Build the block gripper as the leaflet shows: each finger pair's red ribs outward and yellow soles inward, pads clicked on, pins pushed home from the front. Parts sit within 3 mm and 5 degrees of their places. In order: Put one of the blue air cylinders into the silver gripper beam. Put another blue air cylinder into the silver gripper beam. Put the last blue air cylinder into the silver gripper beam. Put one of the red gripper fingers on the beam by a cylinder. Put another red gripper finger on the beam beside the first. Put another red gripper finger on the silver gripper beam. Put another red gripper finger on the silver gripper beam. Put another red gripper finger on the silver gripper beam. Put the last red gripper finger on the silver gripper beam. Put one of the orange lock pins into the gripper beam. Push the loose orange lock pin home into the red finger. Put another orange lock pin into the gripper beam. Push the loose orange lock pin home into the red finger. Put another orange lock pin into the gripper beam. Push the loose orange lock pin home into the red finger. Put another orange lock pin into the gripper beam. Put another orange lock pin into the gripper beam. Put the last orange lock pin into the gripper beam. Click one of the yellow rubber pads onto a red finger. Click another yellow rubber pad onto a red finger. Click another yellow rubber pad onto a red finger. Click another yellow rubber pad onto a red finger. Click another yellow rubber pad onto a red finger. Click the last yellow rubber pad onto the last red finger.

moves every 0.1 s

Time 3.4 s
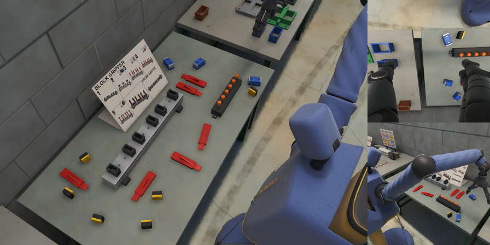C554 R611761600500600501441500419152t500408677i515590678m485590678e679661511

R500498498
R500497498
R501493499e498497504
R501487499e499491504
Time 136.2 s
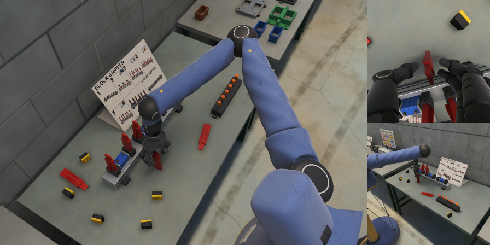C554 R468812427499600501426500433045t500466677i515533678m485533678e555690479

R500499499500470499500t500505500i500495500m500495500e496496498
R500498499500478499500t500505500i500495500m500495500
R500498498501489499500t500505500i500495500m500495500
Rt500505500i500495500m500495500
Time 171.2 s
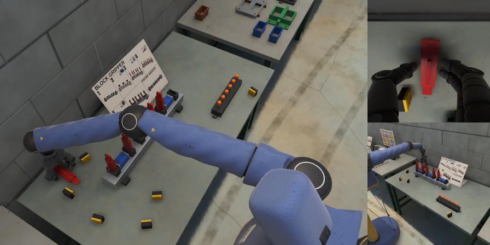C554 R355836420499600500556501583052t500462677i515537679m485537678e461714405

hold
R510488493t500497500i500504500m500503500
R519476488t500493500i500507500m500507500
R521469488t500494500
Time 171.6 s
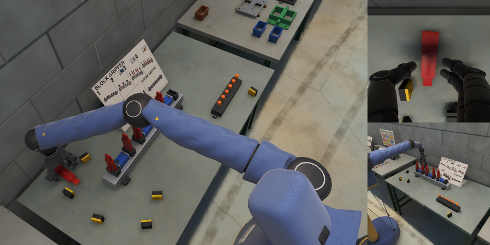C554 R359830417498600500556501583062t500457677i515541679m485541678e465708412

R518473487
R510484491
hold
hold
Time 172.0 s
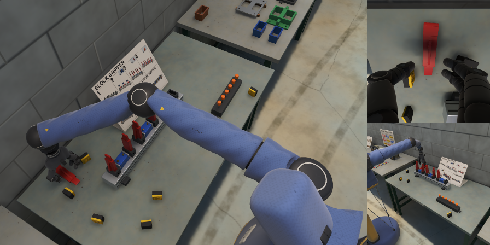C554 R363825414498600500556501583067t500455677i515544679m485544678e468701418

hold
hold
hold
hold
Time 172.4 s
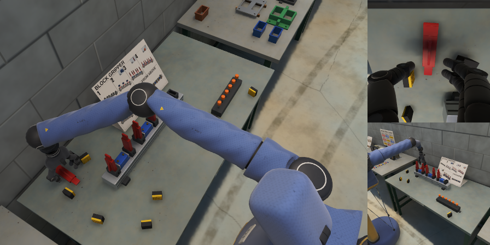C554 R363825414499600500556501583067t500455677i515544679m485544678e468701418

hold
hold
hold
R501505499t500504500i500495500m500496500
R501512498t500505500m500495500
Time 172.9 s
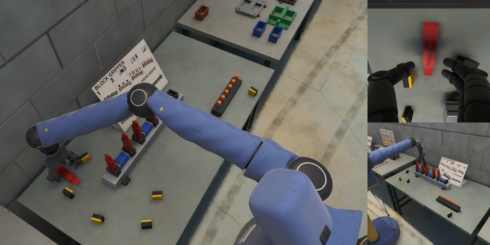C554 R363826414499600500556501583066t500455677i515543679m485544678e468702418

R501519498500499500500t500505500i500495500m500495500
R500522499t500505500i500494500m500495500
R500518499t500505500i500494500m500495500
R501511499t500505500i500494500m500495500
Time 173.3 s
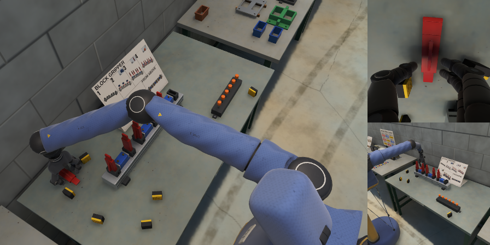C554 R363835414499600500555501583053t500462677i515536679m485537678e467708416

R501503499t500505500i500494500m500494500
Rt500505500i500494500m500494500
Rt500505500i500494500m500494500
Rt500505500i500494500m500494500
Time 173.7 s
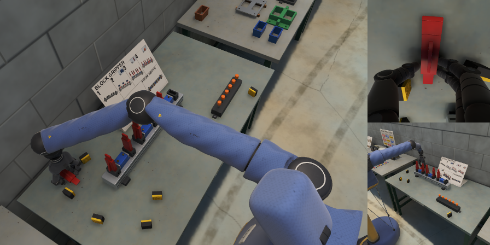C554 R363836414499600500555501583040t500468677i515530679m485531678e467709416

Rt500505500i500499499m500494500
Rt500501500i500498499m500499500
Rt500511496i500490497m500492497
Rt500522492i500481494m500483494
Rt500529488i500475492m500477492
Ri500476492
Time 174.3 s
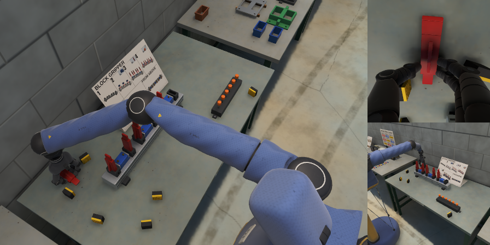C554 R363836414499600500555501583034t500471676i515528678m485527678e467709416

Ri500476492
R500498498
hold
hold
hold
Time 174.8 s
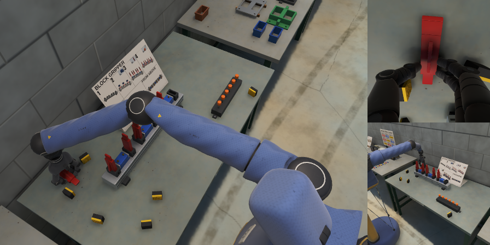C554 R363836414499600500555501583034t500471676i515528678m485527678e467709416

R505475496
R510452493
R517440490
R523439485
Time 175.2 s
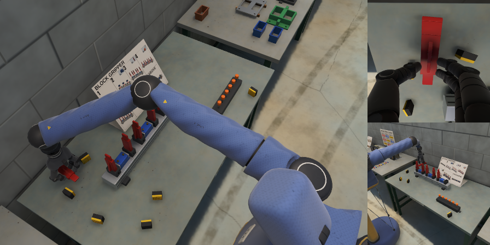C554 R368817411498600500555501583034t500471676i515528678m485527678e472696422

R525438485e517457515
R525439485
R525439485
R524439484
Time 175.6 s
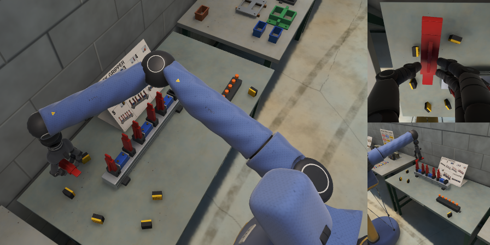C554 R379791404498600500555501583034t500471676i515528678m485527678e482677430

R524440484
R524442485
R519453488e512467497
R513468491e507469491
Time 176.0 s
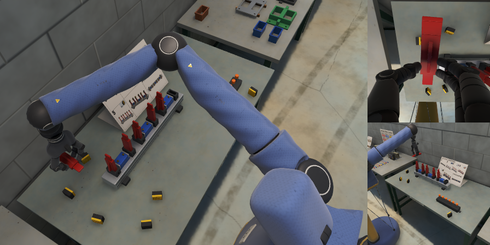C554 R388770399498600500555501583034t500471676i515528678m485527678e490661433

R506483494e502482492
hold
R500498499
hold
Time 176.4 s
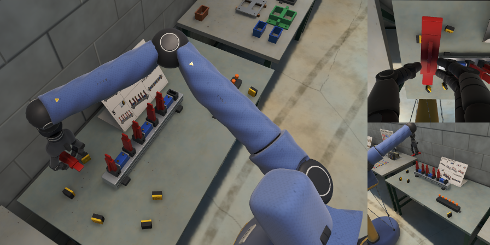C554 R388768398499600499555501583034t500471676i515528678m485527678e491656431

hold
B500497500
B500491500
B500484500
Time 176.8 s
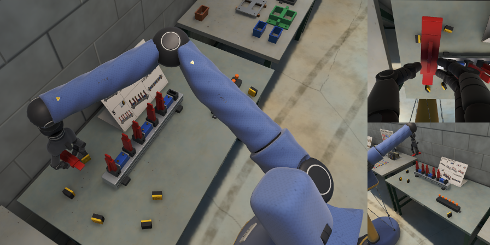C554 R390768400499600500555501583034t500471676i515528678m485527678e492656433

B500477501
B500470501
B500464501
B500460501
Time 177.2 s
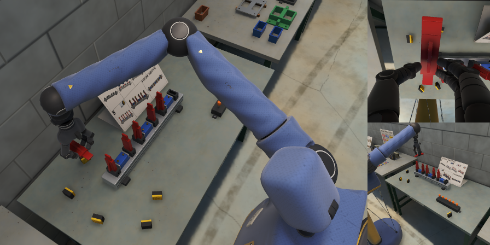C554 R396768412499600499555501584034t500471676i515528678m485527678e499656444

B500455500
B501450500
B501448501
B500446501
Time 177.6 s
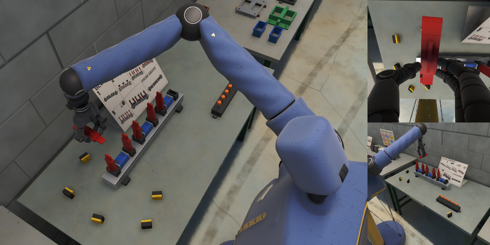C554 R407768432499600499555501584034t500471676i515528678m485527678e509656462

B500444501
B500443501
B500444501
B500444501
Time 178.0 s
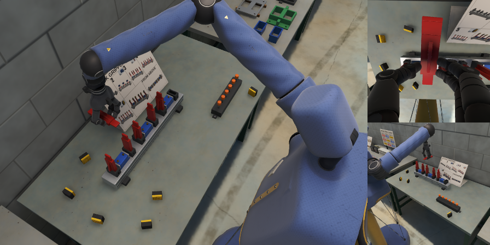C554 R419768452499600499554501584034t500471676i515528678m485527678e520656484

B500447501
B500450501
B501453500
B501458500
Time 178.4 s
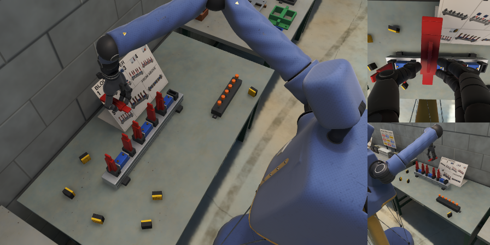C554 R429768471499600499554501584034t500471676i515528678m485527678e531656503

B500463501
B500468501
B500474500
B500481500
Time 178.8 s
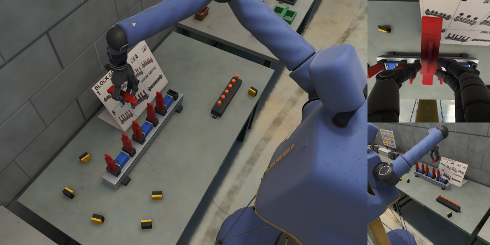C554 R436768482499600499554501584034t500471676i515528678m485527678e537656515

B500488500
hold
hold
hold
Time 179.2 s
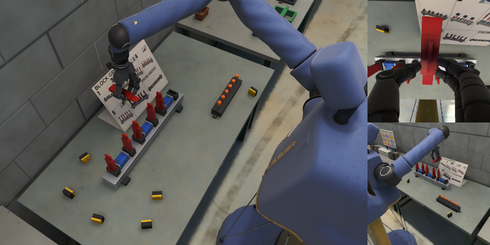C554 R436768484499600500554501584034t500471676i515528678m485527678e539656518

hold
hold
hold
hold
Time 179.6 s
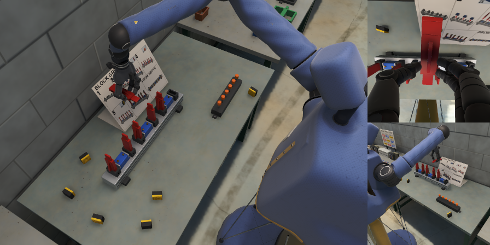C554 R437768484499600499554501584034t500471676i515528678m485527678e539656518

hold
R505498502497504502500
R510498507493508504500
R516499515489512506500e534513541
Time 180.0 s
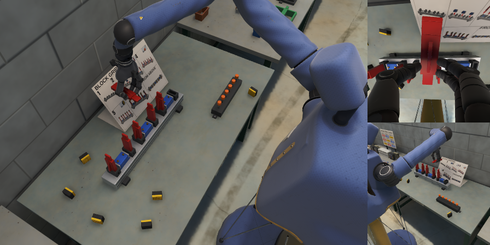C554 R439768486495600493561509579034t500471676i515528678m485527678e544658524

R520501517485515506500e544520549
R522501517483516506500
R522501517481517505500
R522501518480517504500
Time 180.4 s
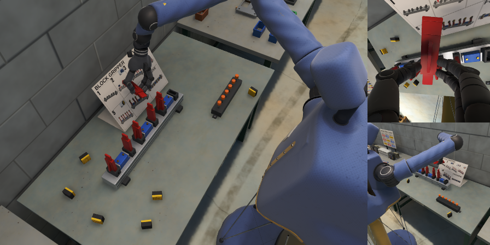C554 R448769494482594470576532556034t500471676i515528678m485527678e566669546

R523502519479517504500
R524502520477518503500
R525502521476518501500
R525503521475516500500
